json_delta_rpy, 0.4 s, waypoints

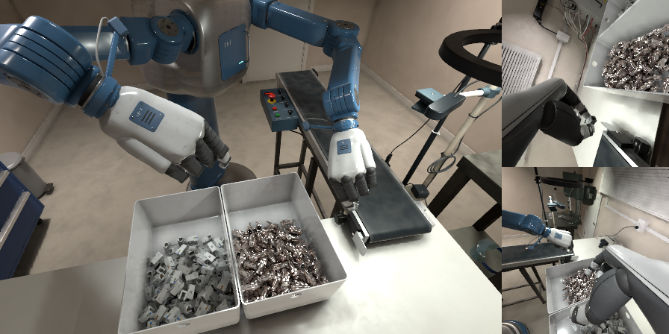R 517 -586 397, -10 43 -90, 99 13 -5, 59, tips 22 11 177, 21 121 178, 9 62 105, -14 57 94, -31 56 85. L 815 -342 179, 49 -2 -87, -21 97 -14, 3, tips 21 -48 176, 24 -80 178, 9 -64 90, -14 -60 80, -31 -59 72. Camera 826 -852 745, -40 59 -70, 83 55 -2

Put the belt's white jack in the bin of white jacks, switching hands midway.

{"right": {"position": {"x": 84.2, "y": -10.8, "z": -9.8}, "rotation": {"roll": 14.1, "pitch": 1.7, "yaw": 3.4}, "grip": 0.29, "thumb": {"thumb_x": 0.0, "thumb_y": 15.5, "thumb_z": 0.1}, "index": {"index_x": 0.0, "index_y": -11.5, "index_z": 0.1}, "middle": {"middle_x": -0.1, "middle_y": -0.5, "middle_z": 0.7}, "ring": {"ring_x": -0.1, "ring_y": 0.1, "ring_z": 0.0}, "little": {"little_x": 0.4, "little_y": 0.5, "little_z": 0.7}}, "left": {"position": {"x": -53.6, "y": -45.5, "z": 42.7}, "rotation": {"roll": -15.1, "pitch": -3.6, "yaw": 2.9}, "grip": 0.00, "thumb": {"thumb_x": 1.9, "thumb_y": -16.7, "thumb_z": -4.9}, "index": {"index_x": 1.9, "index_y": 16.8, "index_z": -6.0}, "middle": {"middle_x": 0.0, "middle_y": -0.2, "middle_z": -0.4}, "ring": {"ring_x": -1.0, "ring_y": -2.0, "ring_z": -1.0}, "little": {"little_x": 0.6, "little_y": 0.0, "little_z": -0.2}}}
